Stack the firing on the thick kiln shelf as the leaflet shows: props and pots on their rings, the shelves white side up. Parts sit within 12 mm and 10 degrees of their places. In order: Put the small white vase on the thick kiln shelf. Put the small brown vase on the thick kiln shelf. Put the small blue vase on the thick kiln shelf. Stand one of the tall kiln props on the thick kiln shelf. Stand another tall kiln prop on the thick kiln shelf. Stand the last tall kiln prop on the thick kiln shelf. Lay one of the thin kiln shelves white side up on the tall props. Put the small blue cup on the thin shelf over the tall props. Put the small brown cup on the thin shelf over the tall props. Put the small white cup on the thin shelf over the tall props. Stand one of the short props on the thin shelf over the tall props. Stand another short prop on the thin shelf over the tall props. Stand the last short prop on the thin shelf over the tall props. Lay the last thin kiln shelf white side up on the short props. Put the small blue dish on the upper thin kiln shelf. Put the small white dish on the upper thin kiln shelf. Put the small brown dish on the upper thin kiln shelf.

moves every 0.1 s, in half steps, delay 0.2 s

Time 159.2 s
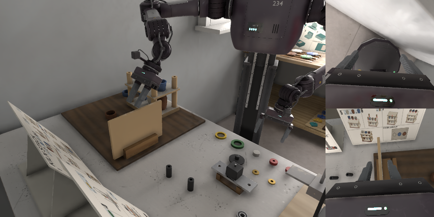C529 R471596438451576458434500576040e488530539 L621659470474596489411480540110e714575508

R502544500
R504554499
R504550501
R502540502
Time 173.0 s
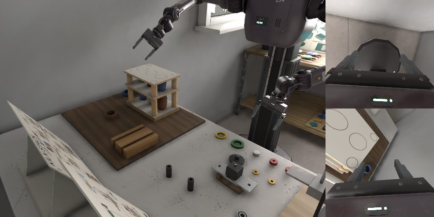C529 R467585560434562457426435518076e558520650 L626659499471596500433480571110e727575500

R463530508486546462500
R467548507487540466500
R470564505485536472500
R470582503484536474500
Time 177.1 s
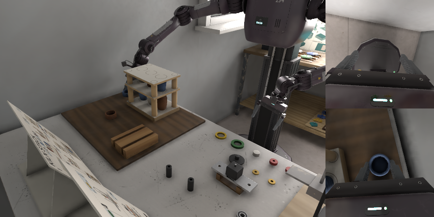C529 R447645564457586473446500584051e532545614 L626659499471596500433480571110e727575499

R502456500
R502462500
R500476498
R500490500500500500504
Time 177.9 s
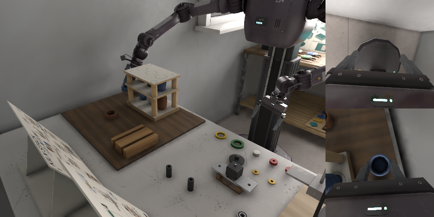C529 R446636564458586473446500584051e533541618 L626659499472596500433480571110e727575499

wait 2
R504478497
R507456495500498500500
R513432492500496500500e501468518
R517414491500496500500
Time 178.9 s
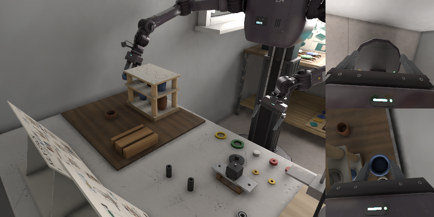C529 R450615561458586471443500582051e534533624 L626659499471596500433480571110e727575499

R528410473500488500500
R535422466500486500500
R549442452500482500500
R563462437500476500500
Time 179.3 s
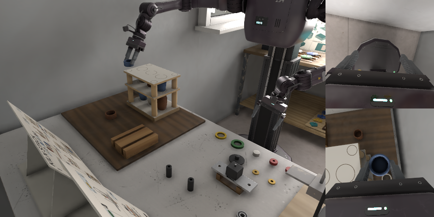C529 R455594555460586468437500578051e536528628 L626659499471596500433480571110e727575499

R572474428500474500500
R575482425500472500500
R576486427500472500500e487492482
R573492434500474498500e489496480
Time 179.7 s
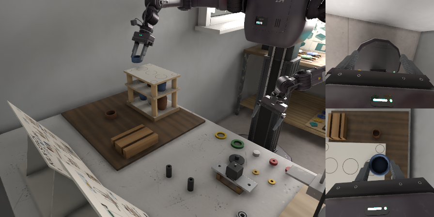C529 R469587541466586462424499565051e536527627 L626659499471596500433480571110e727575499

R560506444500478500500e489504480
R548524456500482500500
R528534473500488500500
R514538488
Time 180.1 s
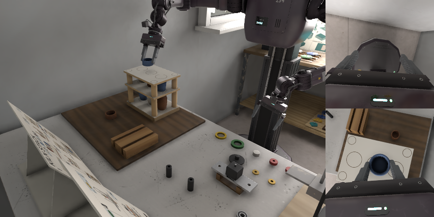C529 R483587527474586457413499550051e533527624 L626659499471596500433480571110e727575499

R505530495
R504520499
R502508502
R502502500500500500514
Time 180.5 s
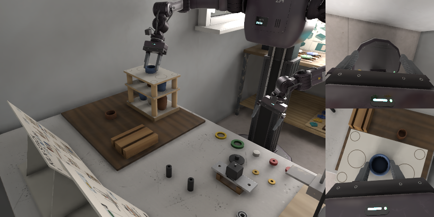C529 R485595524476587456412499547051e532529622 L626659499471596500433480571110e727575499

R502500500500500500513
hold
hold
R502500500
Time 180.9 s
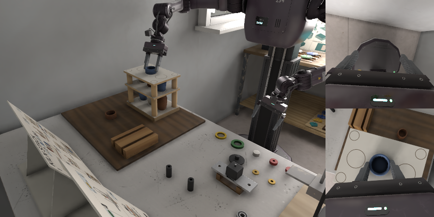C529 R485595524476586456412500547051e533529622 L626659499471596500433480571110e727575499

hold
hold
hold
R502478502500500500512
R502456502
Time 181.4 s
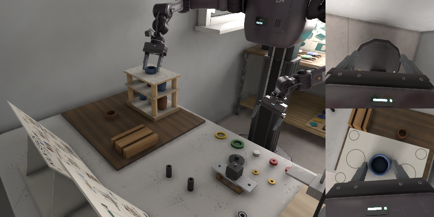C529 R485596524476586456412500547064e532529622 L626659499471596500433480571110e727575499

R499436508
R493430519500504500500
R482450543500510500500
R472478569500512500500
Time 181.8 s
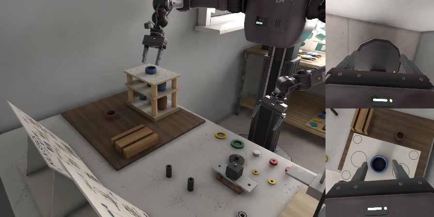C529 R484586526476586456412500547068e533528623 L626659499471596500433480571110e727575499

R465502584500514500500
R462518593500518500500
R460528593500518500500
R462532591500518500500
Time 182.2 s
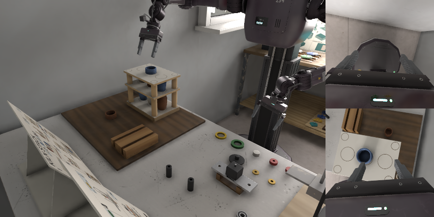C529 R477582542472586458417500556076e537526630 L626659499471596500433480571110e727575499

R463536587500516500500
R466540582500516502500
R475550561500512502500
R487562536500508500500
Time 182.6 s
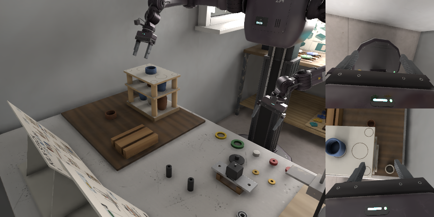C529 R468590562467586462425500567076e544525639 L626659499471596500433480571110e727575499

R493582519
R496598511
R499602508500502502500
R501598506
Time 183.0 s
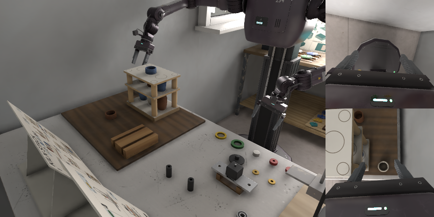C529 R465607570465587464429500570076e546526640 L626659499471596500433480571110e727575500

R501586506
R501570506500502500500e480516477
R499548504
R498526500
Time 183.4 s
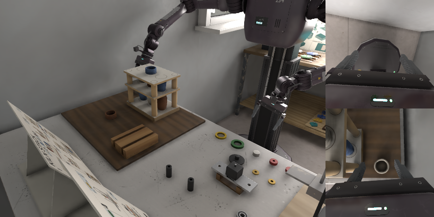C529 R465628572464586465430500571076e542530636 L626659499471596500433480571110e727575500

R504514501
hold
hold
R502498500
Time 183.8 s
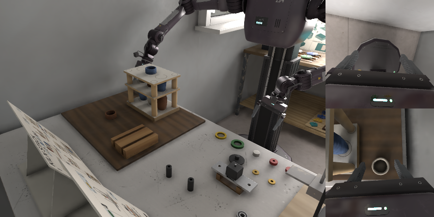C529 R464634572464586465430500572076e540532633 L626659499471596500433480571110e727575499

R502500500
R502514500
R504530499
R504536501
R502536502
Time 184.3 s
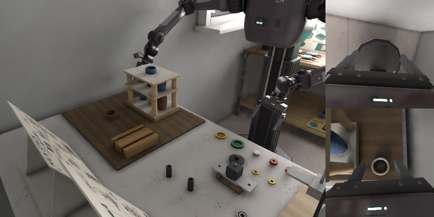C529 R464637572464587465430500572076e540533633 L626659499471596500433480571110e727575499

R502528502
R502518500
R502506500
hold
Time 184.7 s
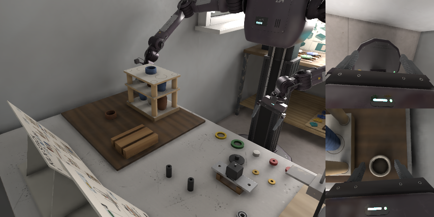C529 R464644572464587465430500572076e538536630 L626659499471596500433480571110e727575499

hold
R502498500500500500470
hold
hold
hold
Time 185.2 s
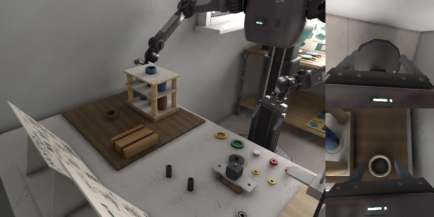C529 R464645572464587465430500572076e538537629 L626659499471596500433480571110e727575499

hold
hold
R502494500
R504480501500500502494
R504464501
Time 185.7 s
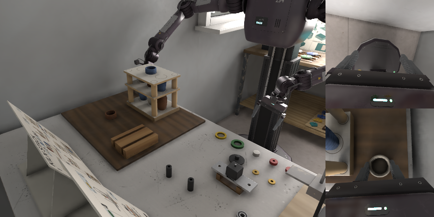C529 R464645572464587465430500572050e538537629 L626659499471596500433480571110e727575499

R502458502500500500500
R502464498
R502478498
hold
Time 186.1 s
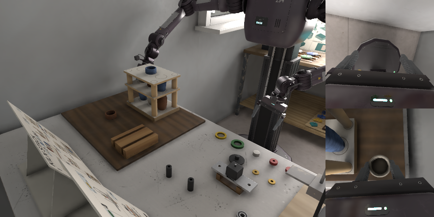C529 R464638572464586465430500572050e539534632 L626659499471596500433480571110e727575499

hold
hold
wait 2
R504476497
R505450495500498500500
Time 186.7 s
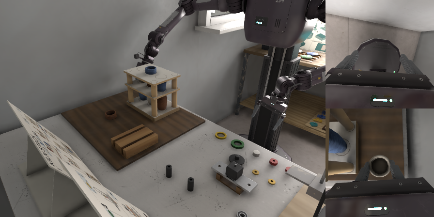C529 R464637572464586465430500572050e540533633 L626659499471596500433480571110e727575499

R507422491500496500500
R508402485500496500500
R510396484500496500500
R508394487500496500500
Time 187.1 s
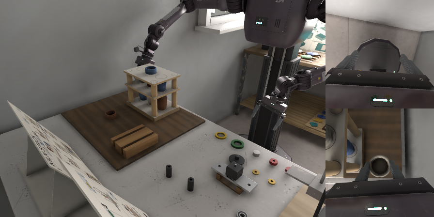C529 R465624570464586464429500570050e542530636 L626659499471596500433480571110e727575499

R506394487500496500500
R508402487500494500500
R515418477500492500500
R524432462500488498500
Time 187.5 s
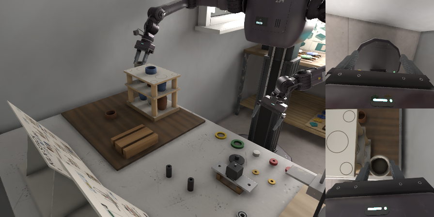C529 R466601567465586463427499568050e546525640 L626659499471596500433480571110e727575499

R537444438500480500500
R546454418500474500500
R551458409500472500500
R552460407500472500500e466500461
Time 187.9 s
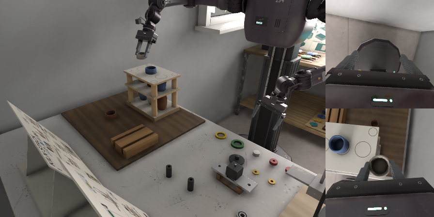C529 R472587557470586459419500559050e545525639 L626659499471596500433480571110e727575500

R556470406500472500500e465496457
R558482406500470500500
R556492406500470500500
R553496409500472500500
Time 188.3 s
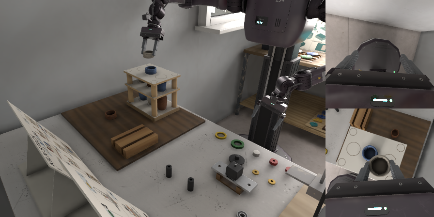C529 R483580536480586454408500539050e538525631 L626659499472596500433480571110e727575499

R546500420500476500500
R540508433500480500500
R531532455498486500500e485506468
R520554473498492500500
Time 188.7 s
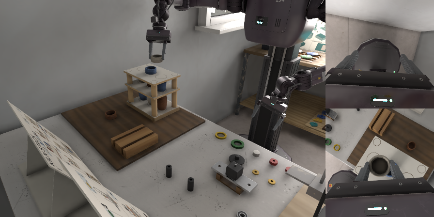C529 R494580516490587451402500520050e531526619 L626659499471596500433480571110e727575499

R512556484498496500500
R507548491500498500500
R503536495500498500500
R504522499
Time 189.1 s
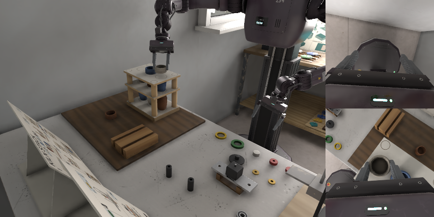C529 R497591510493586450401500514050e529529614 L626659499471596500433480571110e727575499

R504510501
R503502504500500502515
R502500502500500500514
hold
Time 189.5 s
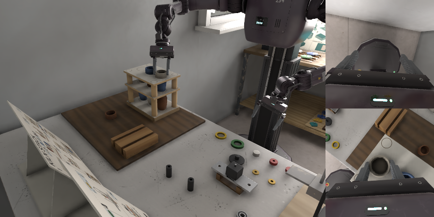C529 R497596510493586450401500513050e529531613 L626659499471596500433480571110e727575499

hold
hold
hold
hold
